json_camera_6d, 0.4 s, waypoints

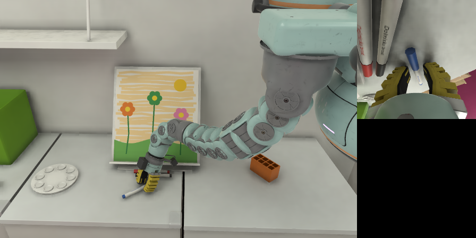R -123 239 1015, -35 91 23, 57 40 -72, 29. Camera 723, 0 -87 -49
{"arm": {"position": [-0.123, 0.239, 1.015], "rotation": [0.742, 0.115, 0.660, 0.574, 0.398, -0.715], "gripper": 0.029}}

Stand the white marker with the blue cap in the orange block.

{"arm": {"position": [-0.123, 0.242, 1.017], "rotation": [0.742, 0.115, 0.660, 0.575, 0.398, -0.715], "gripper": 0.009}}
